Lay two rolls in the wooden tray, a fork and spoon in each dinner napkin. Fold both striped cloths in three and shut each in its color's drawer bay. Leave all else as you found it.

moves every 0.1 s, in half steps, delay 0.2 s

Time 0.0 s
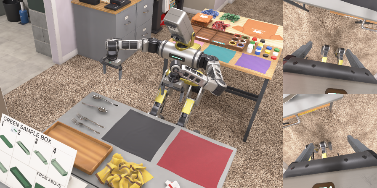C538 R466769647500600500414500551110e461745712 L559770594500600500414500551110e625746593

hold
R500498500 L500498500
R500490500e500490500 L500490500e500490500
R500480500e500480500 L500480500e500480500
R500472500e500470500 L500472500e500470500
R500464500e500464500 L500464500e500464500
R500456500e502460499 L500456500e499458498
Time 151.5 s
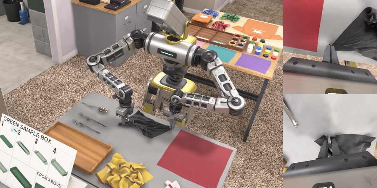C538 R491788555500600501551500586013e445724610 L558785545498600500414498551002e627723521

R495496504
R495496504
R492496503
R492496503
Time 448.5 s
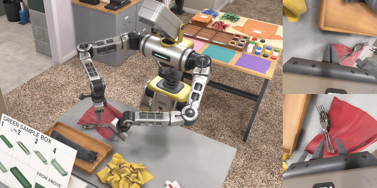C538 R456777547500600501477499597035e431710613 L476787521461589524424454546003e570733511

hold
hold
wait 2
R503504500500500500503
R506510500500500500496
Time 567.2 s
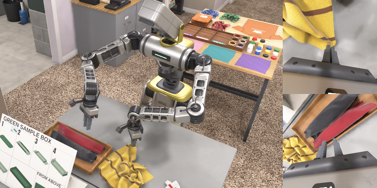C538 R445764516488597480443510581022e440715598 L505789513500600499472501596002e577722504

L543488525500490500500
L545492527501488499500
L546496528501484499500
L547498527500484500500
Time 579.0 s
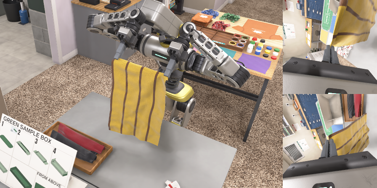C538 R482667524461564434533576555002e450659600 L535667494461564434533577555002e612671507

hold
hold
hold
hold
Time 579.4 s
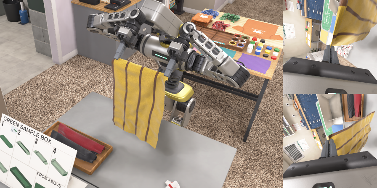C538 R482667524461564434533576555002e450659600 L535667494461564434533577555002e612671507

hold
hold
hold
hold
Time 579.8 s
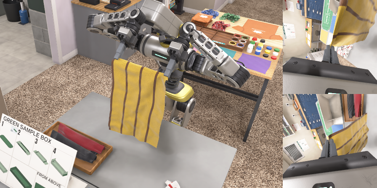C538 R482667524461564434533576555002e450659600 L535667494461564434533577555002e612671507

hold
hold
hold
hold
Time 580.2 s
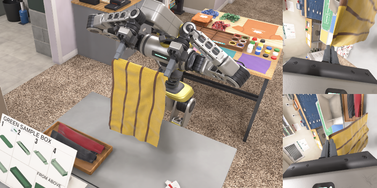C538 R482667524461564434533576555002e450659600 L535667494461564434533577555002e612671507

hold
hold
hold
hold
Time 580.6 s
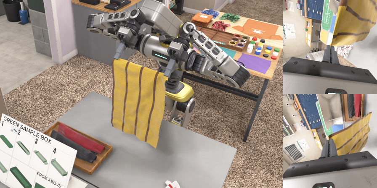C538 R482667524461564434533576555002e450659600 L535667494461564434533577555002e612671507

hold
hold
hold
hold
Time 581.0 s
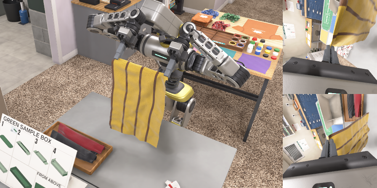C538 R482667524461564434533576555002e450659600 L535667494461564434533577555002e612671507

hold
hold
hold
hold
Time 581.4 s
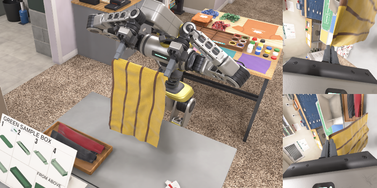C538 R482667524461564434533576555002e450659600 L535667494461564434533577555002e612671507

hold
hold
hold
R497502500 L501502499
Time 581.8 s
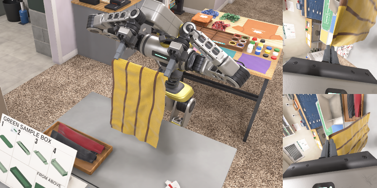C538 R482667524461564434533576555002e450659600 L535667494461564434533577555002e612671507

R486502502 L490502501
R472502505501500501500 L473502503
R453504509501498501500 L455502507501498501500e473474503
R440504510501498501500 L443504510501496501500e464468506
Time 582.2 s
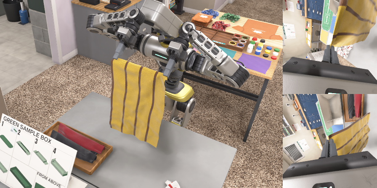C538 R479667524461564434533576556002e448660602 L532667494461564434533577555002e610670507

R435504512 L440504512e453474503
R433506514501500501500 L439504514501498501500
R436506514 L439504514
R437504515500500503500 L442506514501498501500
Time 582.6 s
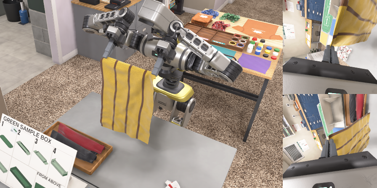C538 R466668527461565434531576556002e441664609 L519667497461564434532577556002e600664508

R436504517 L442504514
R437504518501500501500 L440504515
R437506518 L439508517
R437510518 L439510517
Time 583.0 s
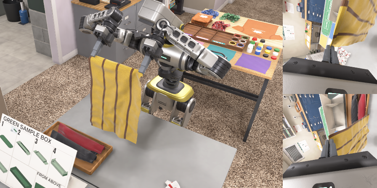C538 R452668530461564434530577557002e436669616 L505668500461564434531576557002e587661509

R437510518 L440510518
R439510519503500500500 L441510520503500500500e450490517
R439510519 L441512520
R439510519501500499500 L441512520501498499500
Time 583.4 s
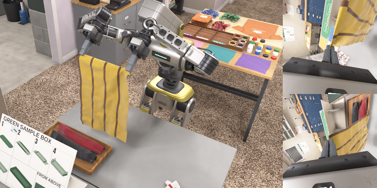C538 R439670534461565435530576558002e432673624 L492670504461565435531576557002e575659512

R440512521503500497500 L441516520
R443514521 L444516520501500499500
R454512519 L456514514503500500500
R468508513501502501500 L469510510503500500500
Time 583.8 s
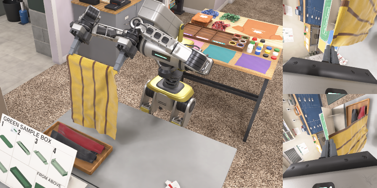C538 R426672539462567436531575559002e430677630 L479672509462566435532575558002e563659517

R483504505 L486506505
L497504500
R499500501
hold
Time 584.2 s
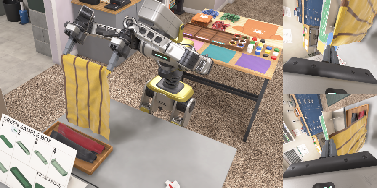C538 R422673540462567436531574559002e429679632 L475673510462567436532574559002e559659519

hold
R500500500
hold
hold
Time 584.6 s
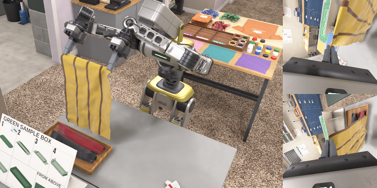C538 R422673540462567436531574559002e429679632 L475673510462567436532574559002e559659519

hold
hold
hold
R501512501501500499500 L503514500501500499500
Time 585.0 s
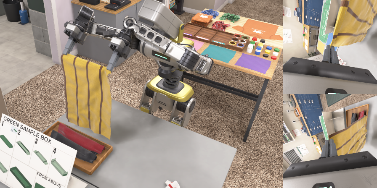C538 R422673540462567436531574559002e429679632 L475673510462567436532574559002e559659519

R501524504503500497500 L504528502503500497500
R503538509506500497500 L507540507506498497500
R505548514507500496500 L511548512507498496500
R509548521509502495500 L515550519509500495500e506512489
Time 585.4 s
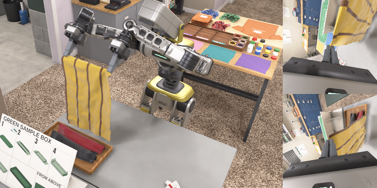C538 R422678541463569438532572561002e429681634 L475678511463569437533573560002e559661518

R515542527509502495500 L519544526510500493500
R520534536510500496500 L523534533510498493500
R523528542510500496500 L526530539509498495500
R523526545509500495500 L526528542509498495500
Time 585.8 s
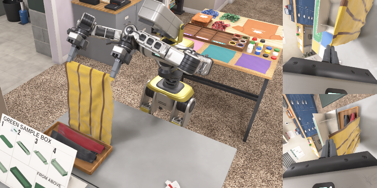C538 R426687547465574442535568565002e428684638 L479687517466574442536567565002e559663516

R523526545510500493500 L524530540510498493500e504494502
R521528543511502495500 L524532540510500493500e508484506
R521530540511502495500 L524532540510500493500e507490502
R523532539513500493500 L526532539513500493500e504494502
